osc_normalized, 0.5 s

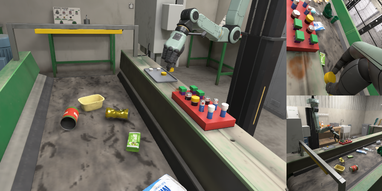R 567 168 306, 15 -13 -98, 71 70 2, 13, tips 19 35 148, 20 79 150, 8 53 76, -14 51 68. Base. Camera 997 1055 590, -29 -86 -41, -95 30 5

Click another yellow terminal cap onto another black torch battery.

[-0.060, 0.602, 0.102, 0.035, 0.015, -0.067, 1.00, 0.000, 0.000, 0.000, 0.000, 0.000, 0.000, 0.000, 0.000, 0.000, 0.000, 0.000, 0.000, 0.000, 0.000, 0.000]
